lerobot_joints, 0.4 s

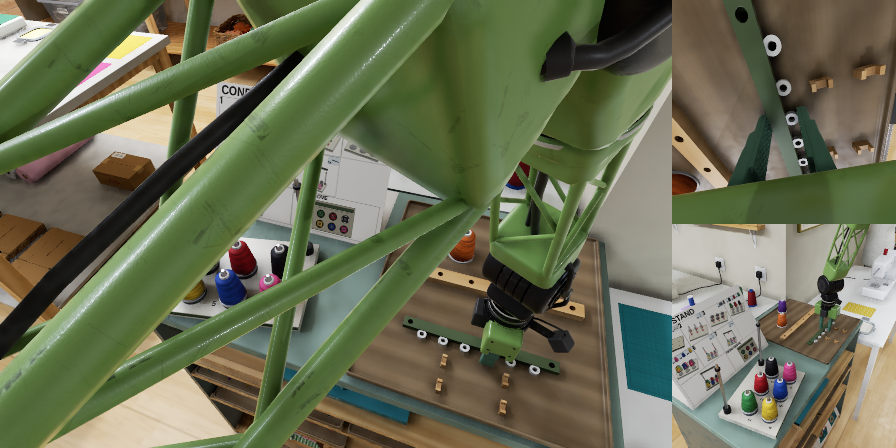R joints 20 61 100 0 19 62, 832 -280 8, 0 0 -100, -99 -13 0, 33. Torso joints 855. Camera 449 -235 683, 58 37 -73, 49 -87 -6
{"j1.pos": 20.0, "j2.pos": 61.0, "j3.pos": 99.7, "j4.pos": 0.3, "j5.pos": 19.3, "j6.pos": 62.1, "grip.pos": 32, "t1.pos": 855.0}

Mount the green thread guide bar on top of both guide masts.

{"j1.pos": 19.9, "j2.pos": 60.8, "j3.pos": 99.7, "j4.pos": 0.3, "j5.pos": 19.4, "j6.pos": 62.2, "grip.pos": 22, "t1.pos": 855.1}
